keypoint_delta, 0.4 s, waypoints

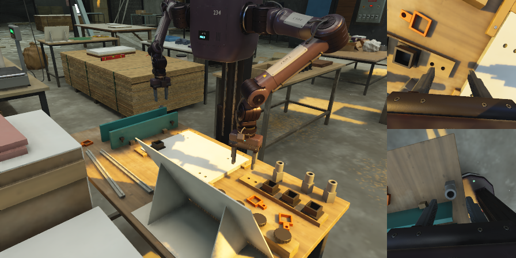R -184 497 1511, 0 100 0, 82 0 57, 56. L 192 536 866, 0 100 0, -87 0 48, 65. Base. Camera 625, 0 42 91, 100 -1 0

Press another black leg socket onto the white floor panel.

R500500500 L593498434517500521484500479 B500500500
